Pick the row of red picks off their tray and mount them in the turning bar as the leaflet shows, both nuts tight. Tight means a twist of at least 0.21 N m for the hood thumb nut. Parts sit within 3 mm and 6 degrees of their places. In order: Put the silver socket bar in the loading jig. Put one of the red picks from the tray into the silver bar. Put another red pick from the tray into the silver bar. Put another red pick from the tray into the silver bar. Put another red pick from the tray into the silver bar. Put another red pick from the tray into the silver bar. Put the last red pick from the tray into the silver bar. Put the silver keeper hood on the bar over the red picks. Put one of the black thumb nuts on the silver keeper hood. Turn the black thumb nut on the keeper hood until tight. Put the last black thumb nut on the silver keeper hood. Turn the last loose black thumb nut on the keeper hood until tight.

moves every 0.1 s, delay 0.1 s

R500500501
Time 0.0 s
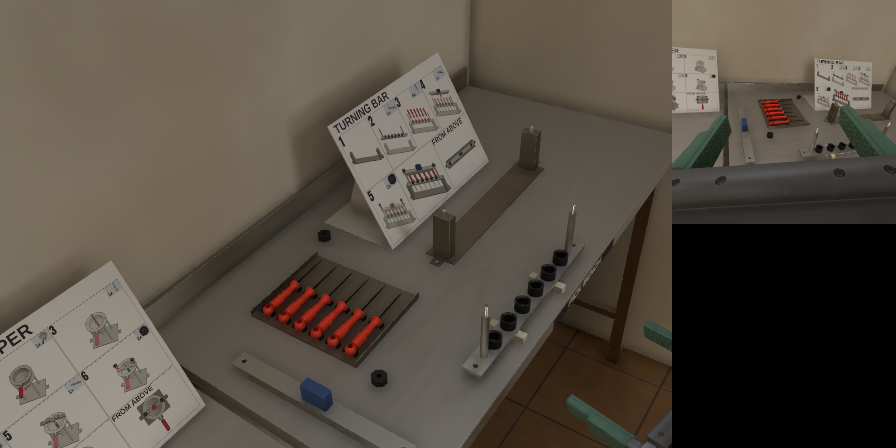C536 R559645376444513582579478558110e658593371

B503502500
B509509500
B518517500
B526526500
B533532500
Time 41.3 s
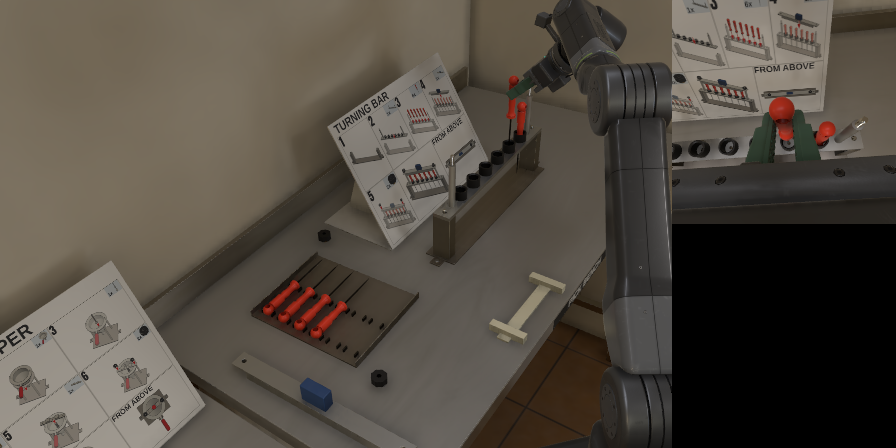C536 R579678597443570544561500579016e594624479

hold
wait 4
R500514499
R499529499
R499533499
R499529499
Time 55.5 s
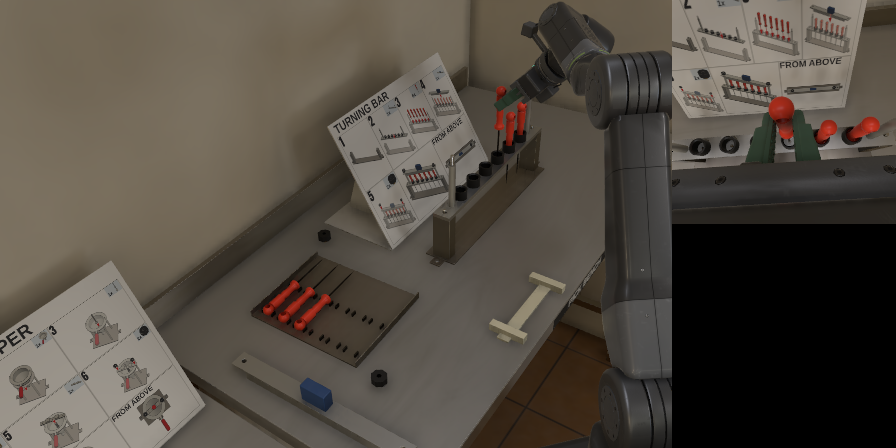C536 R571679586444571543561501579016e590616470

hold
R500513499
R500528499
R500533499
R500530499
R499524499
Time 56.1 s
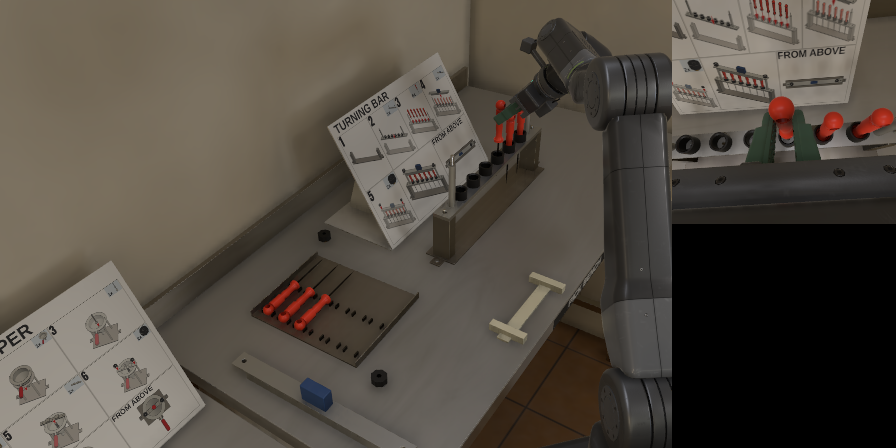C536 R571689586444571543561500579016e591618472

R500518499
R500516498
R499514498
R499508499
hold
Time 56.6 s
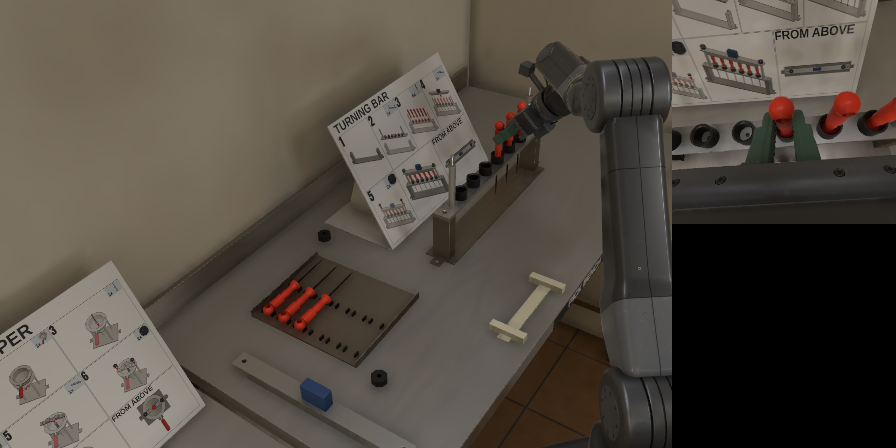C536 R571700586444571543561500579016e591620475

hold
R500500499500500499515
R500500499500500499509
hold
hold
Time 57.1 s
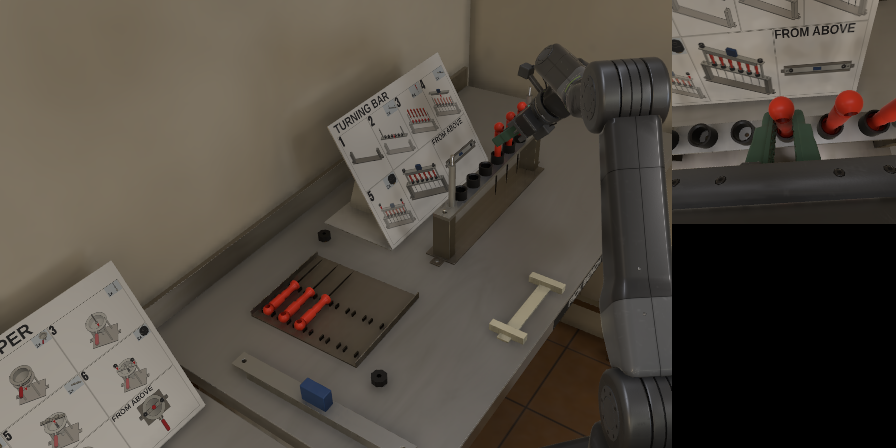C536 R571700586444571543561500579018e591620476

hold
hold
hold
hold
hold
hold
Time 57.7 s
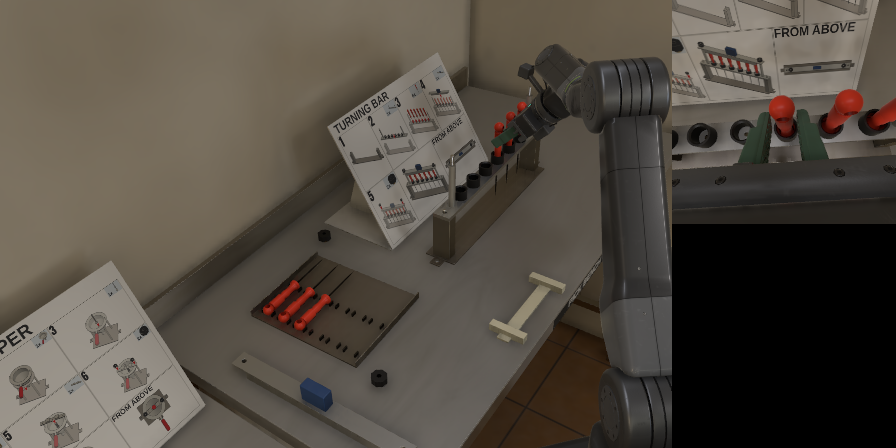C536 R571700586444571543561500579025e591620476

R504493495
R512482488500499500500
R517473476500497497500
R518472465501495492500
R516473458502493489500
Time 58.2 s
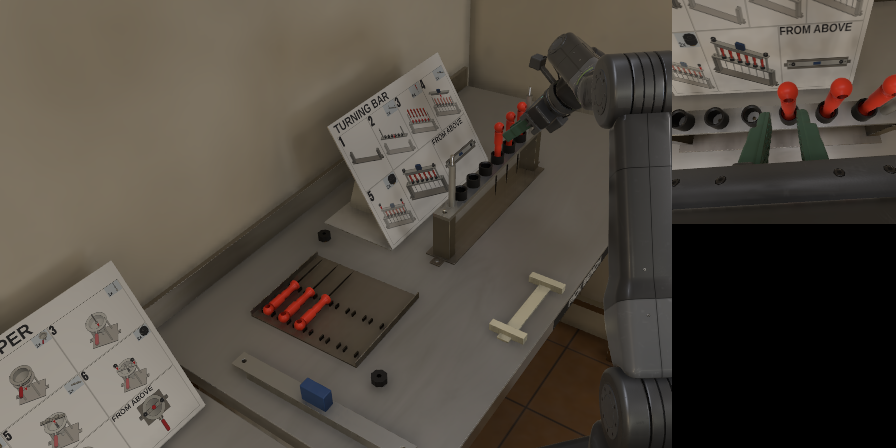C536 R576692579446573542559498581025e592616470

R513475456501492488500
R506478455501491487500
R495481454501490486500
R484485454501489485500
R476489455501489485500
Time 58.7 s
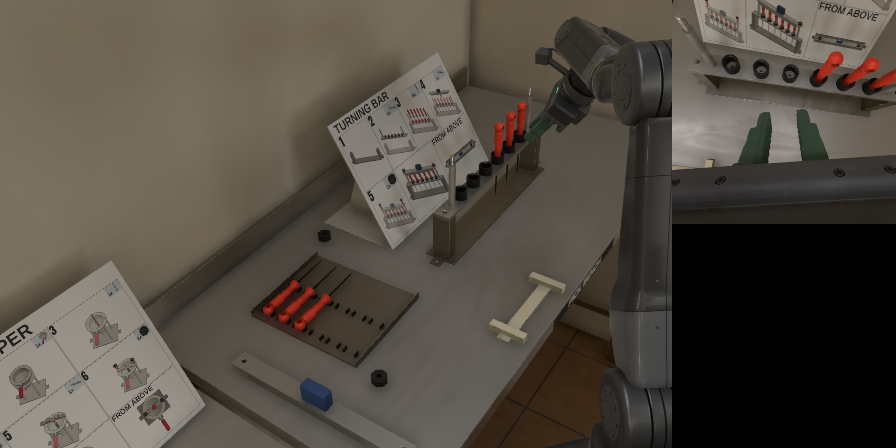C536 R580680555458583537542482589025e591602448

R470493458501490486500
R467495460502491487500
R465496462502491487500
R463496464501491487500
R461497466501491488500
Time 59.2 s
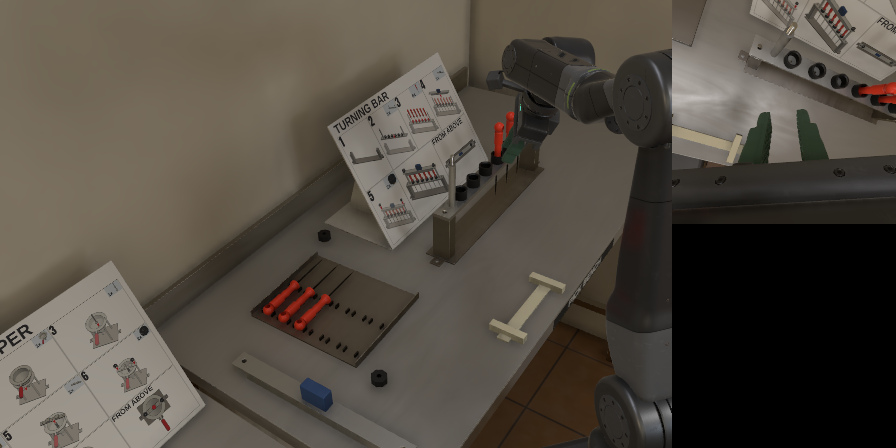C536 R562677532475591534519470594025e585595426

R461499466501491488500
R461500467501492488500
R461500468501492489500
R461500469501491489500
R460501470501491489500
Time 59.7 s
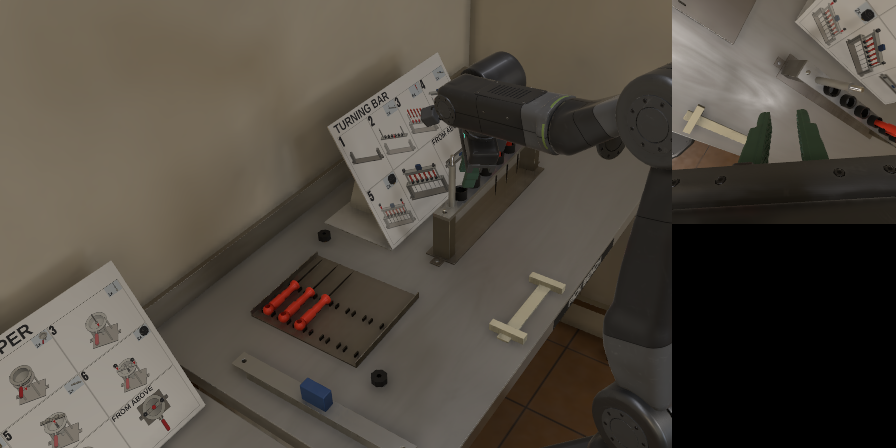C536 R541676514491594533496466594025e583593415

R459503471502492489500
R459506472502491488500
R459508475501491487500
R459511477501491487500
R459515479501490487500
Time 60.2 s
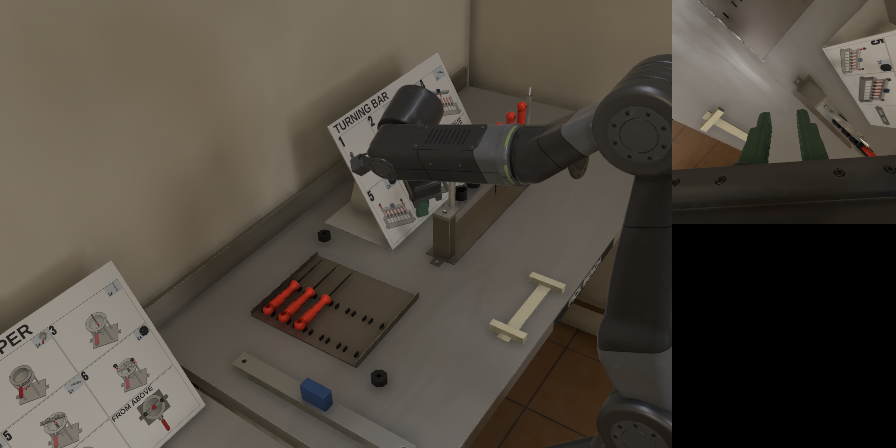C536 R518679498508593537472467590025e575594414

R459519482501490487500
R460522485502490487500
R461526488502490487500
R462528492501490487500
R464532495501491487500
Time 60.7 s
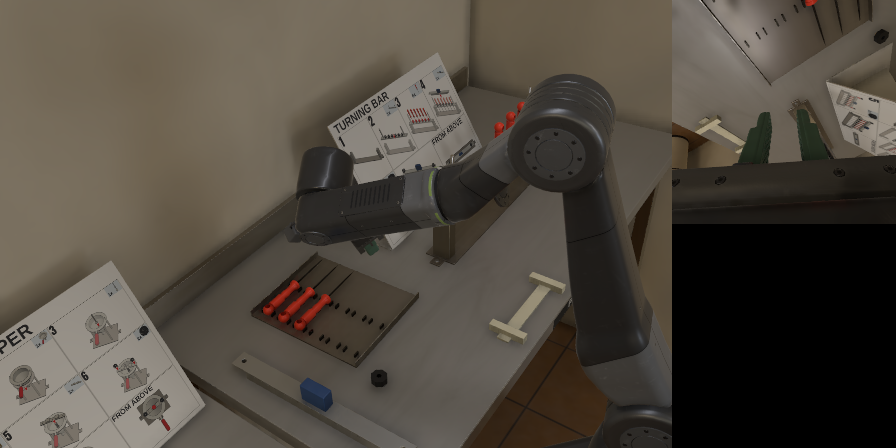C536 R495692489524587543448474581025e554600419

R466534497502491487500
R468536500502491487500
R469538503501491488500
R470540505501491489500
R472539506502491489500
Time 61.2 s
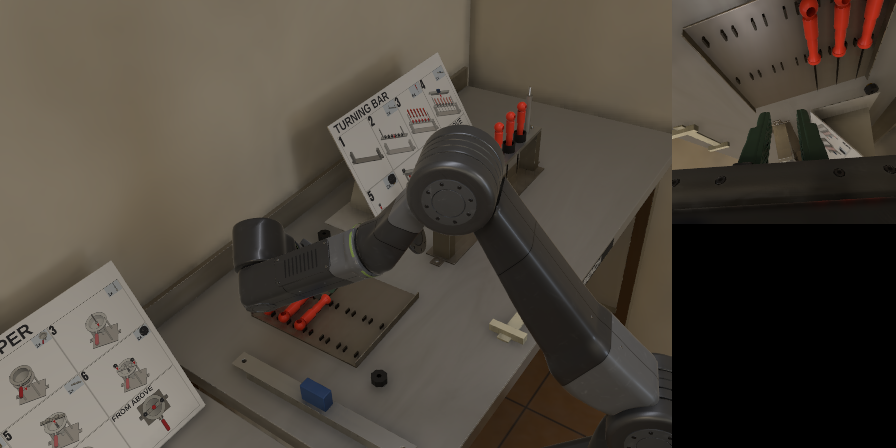C536 R476712489537578551430487570025e526616424

R473539506502491489500
R476535505501493490500
R482528505501494493500
R489517503501496496500
R496506501
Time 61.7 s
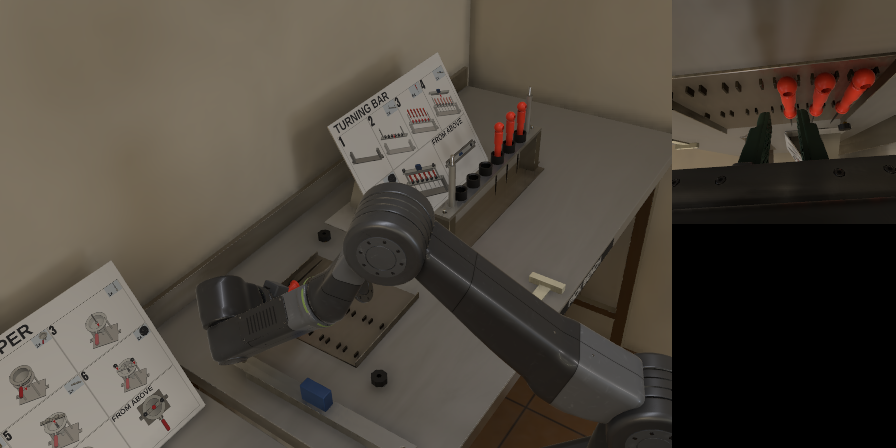C536 R463731492543569558420500559025e506636427

hold
R501499499500500500500
R501499499
hold
hold
hold
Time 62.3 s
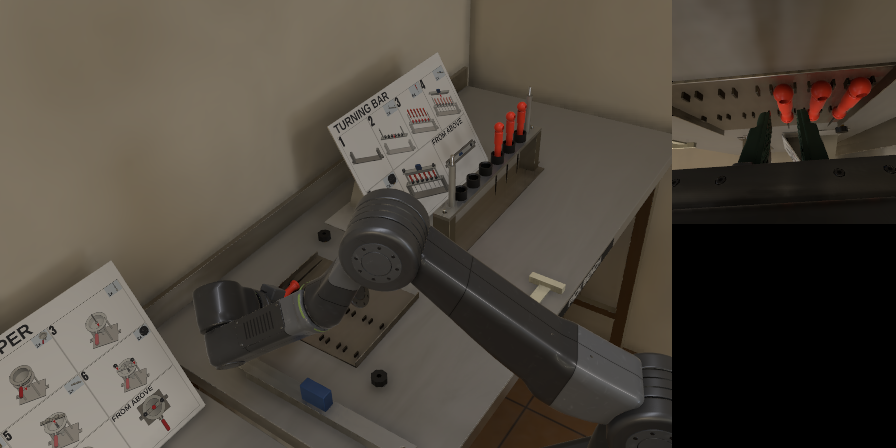C536 R462732492543568559419500559025e505639427

R502499500
hold
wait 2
R505505506
R508511511
R509512512
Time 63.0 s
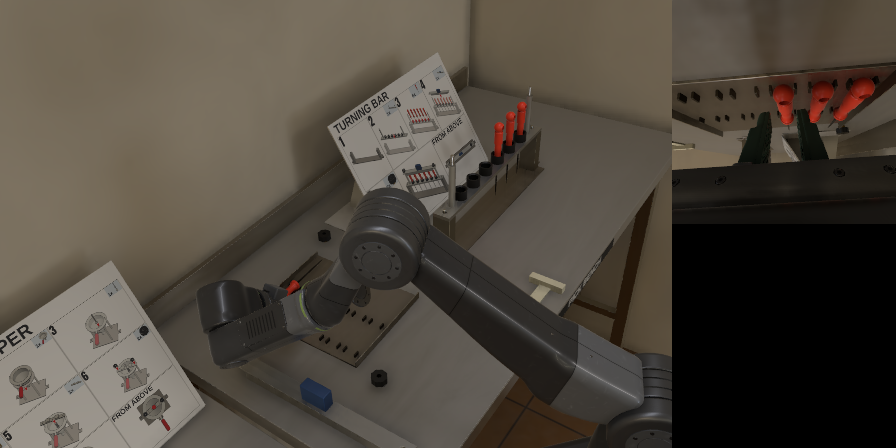C536 R463733494543568559419500559025e505639428

R507509509
R506508507
R506507506
R504504504
hold
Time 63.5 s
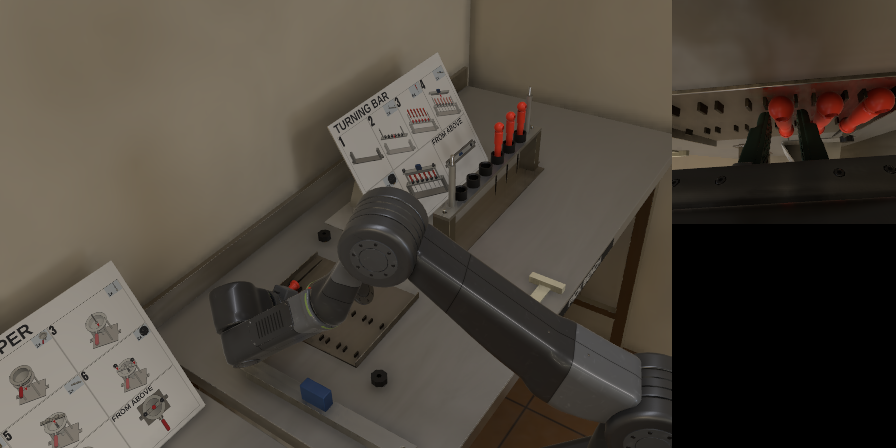C536 R466739499543568559419500559025e504641431

R501499499
R501499499500500500486
hold
hold
hold
hold
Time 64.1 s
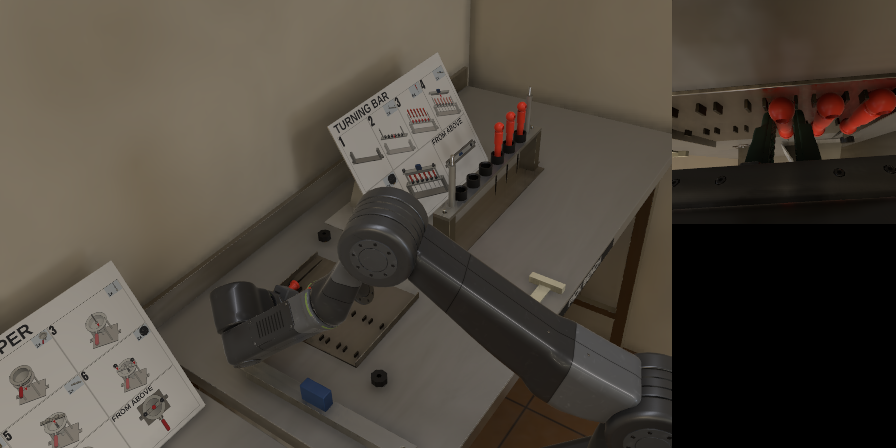C536 R466739499543568559419500559016e504641432

R501499499500500500493
R501497499500500500493
R501489500
R502481500500500501500
R507477501499502502500
R511478503498505503500
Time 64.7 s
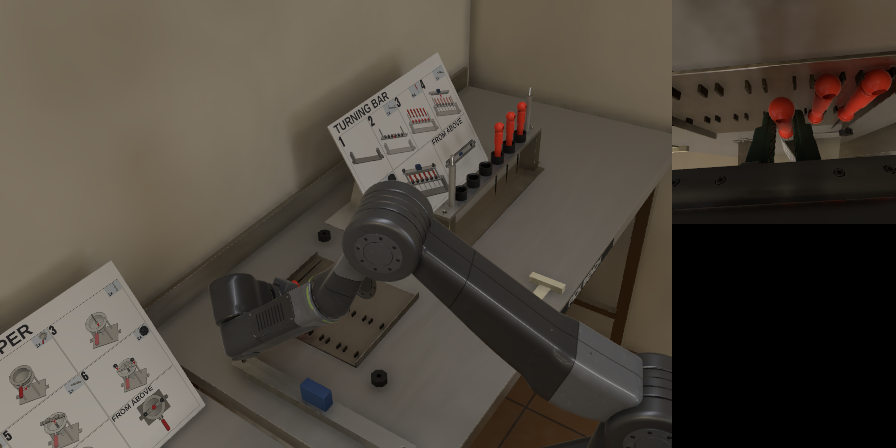C536 R467733499543569558420500559016e506639431

R512481504498506504500
R512485504498506504500
R508491502
R503497500499501501500
hold
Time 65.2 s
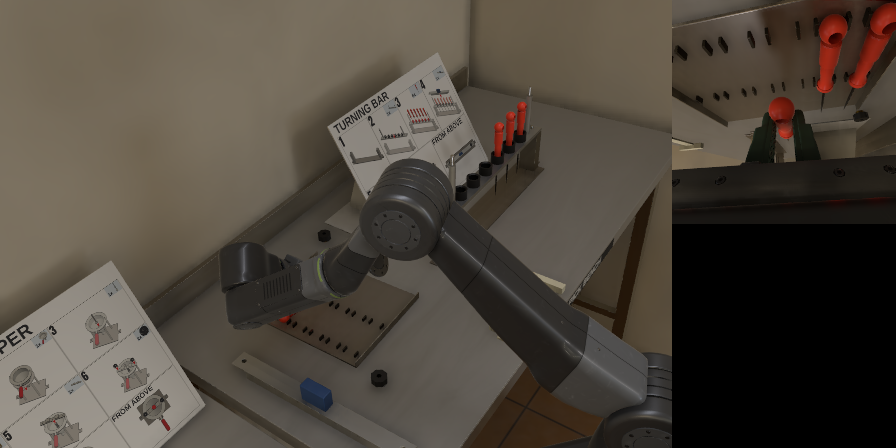C536 R472726501544573552425498566016e512632433

R501499500
R503497501500501501500
R512488504498505504500
R522477507496510508500
R529471509494513510500
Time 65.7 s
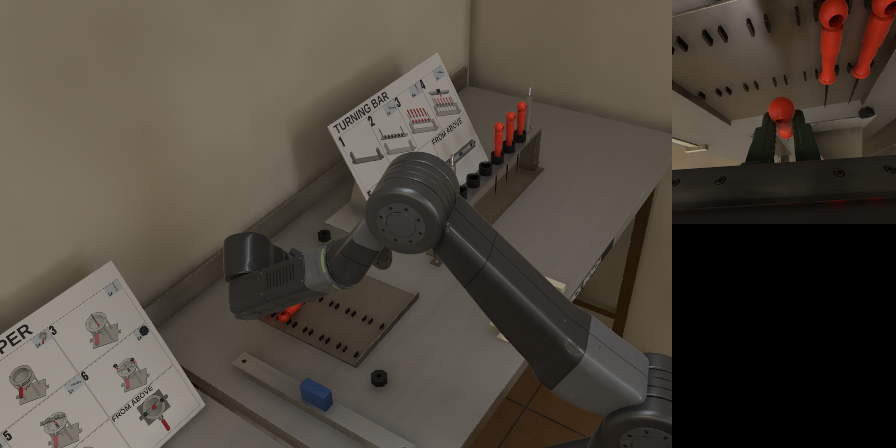C536 R475723502543577548429496570016e514630433

R530469509494513510500
R530469510494513511500
R530469510494514511500
R530468510495514511500
R529467510495514511500
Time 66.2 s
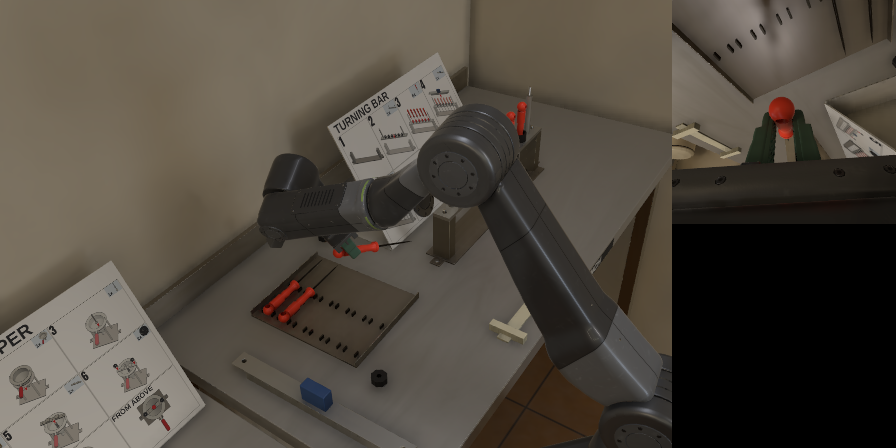C536 R491706509535589528450493587016e532616437

R529467511495513512500
R528468511496513512500
R528467511497513512500
R528467511497513513500
R530466511498513513500
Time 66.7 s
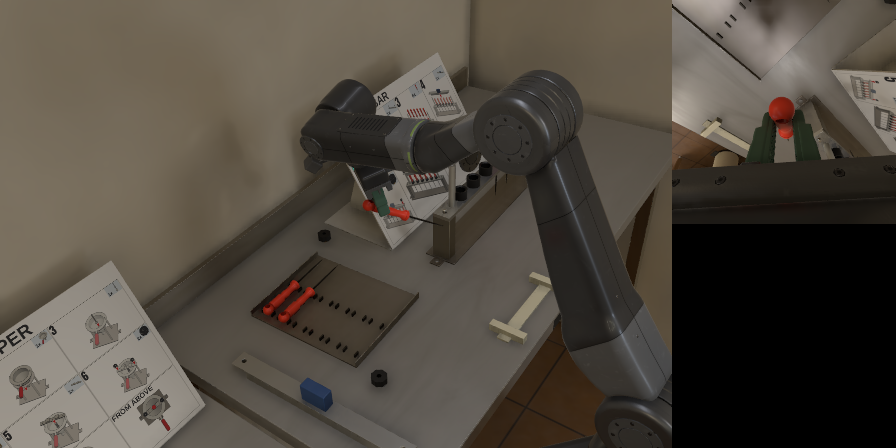C536 R506688515518597513476492597016e549607438

R530466512498513513500
R529466512499512513500
R528468513499512513500
R528470516500513513500
R528474519500513514500
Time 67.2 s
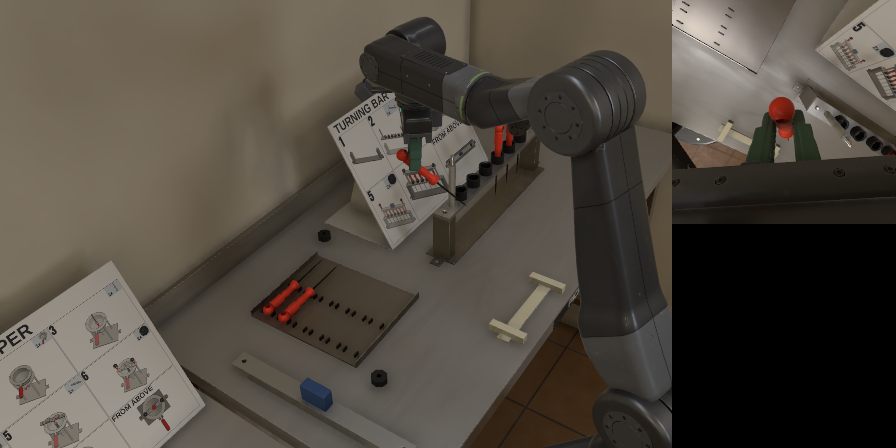C536 R522670523495600508502492600016e565601436

R528481523501512514500
R528489527502512513500
R528497532502512514500
R528503536503512514500
R528506538504512514500
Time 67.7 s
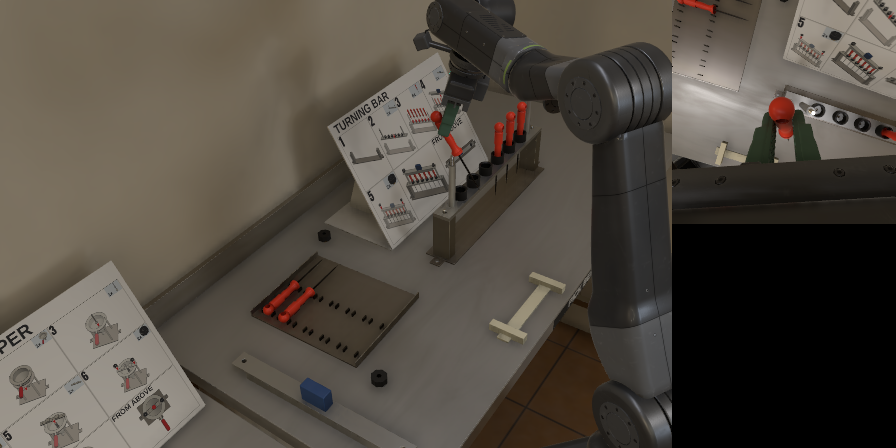C536 R537664539471595514528495596016e574600439

R528506539504511513500
R529506539505511513500
R530506539506512514500
R530505539506512514500
R528504538506511513500
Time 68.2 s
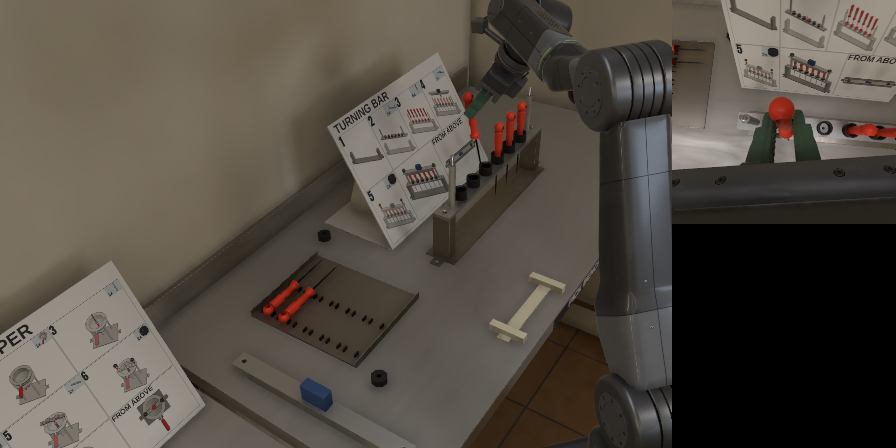C536 R553668561452583529549498587016e581604450

R525504533506510511500
R520504526505508508500
R511501514503505504500
R503500504
hold
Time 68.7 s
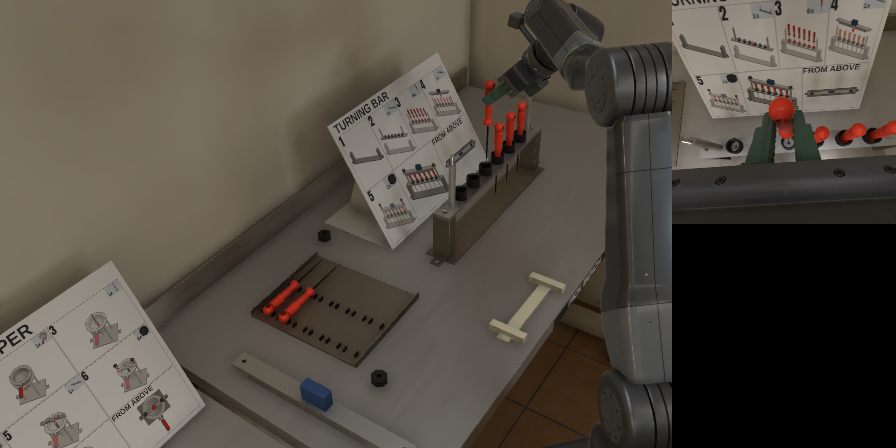C536 R563670576445572543561500579016e587608459

hold
hold
hold
R499500498500500501500
hold
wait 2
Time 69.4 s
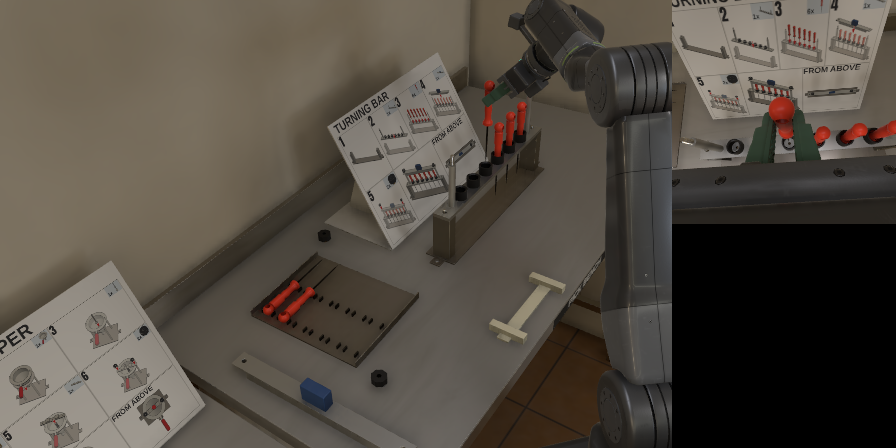C536 R562670576445572543561500579016e587608459

R500504499
R500510499
R500513499
R500512499
R500512498
R500512498
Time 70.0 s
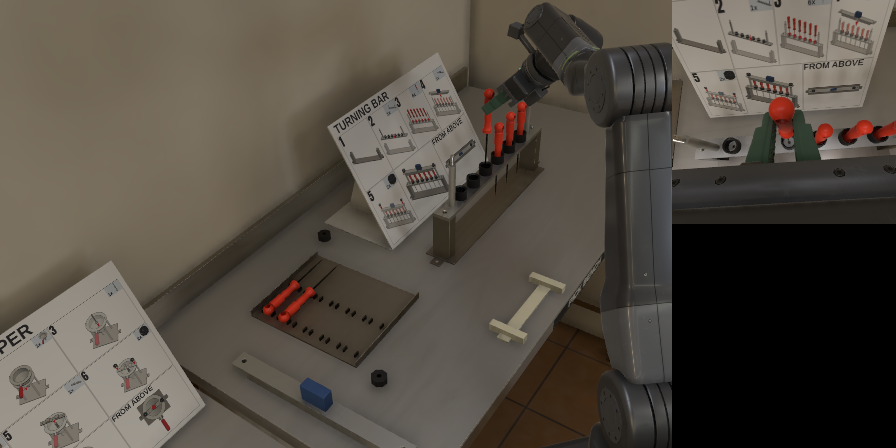C536 R562675576445572543561500579016e587609460

R500507499
hold
hold
hold
R500514499
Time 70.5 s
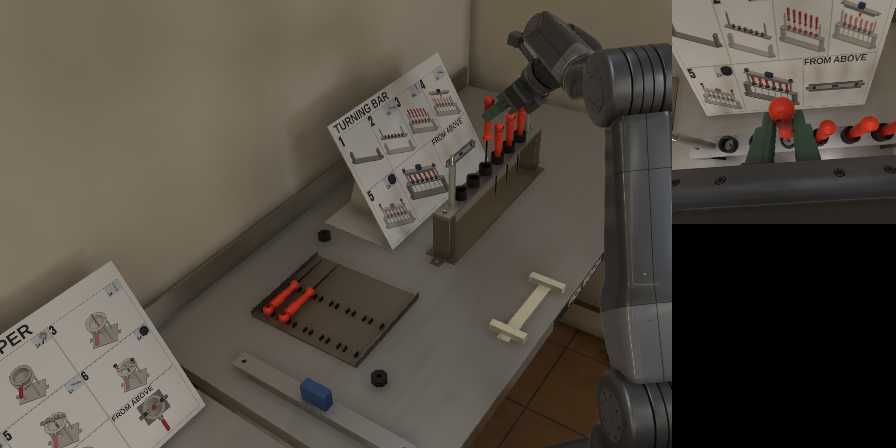C536 R563679575445572543561500579016e587609461

R499529499
R499534499
R500529499
R500523499
R499518499
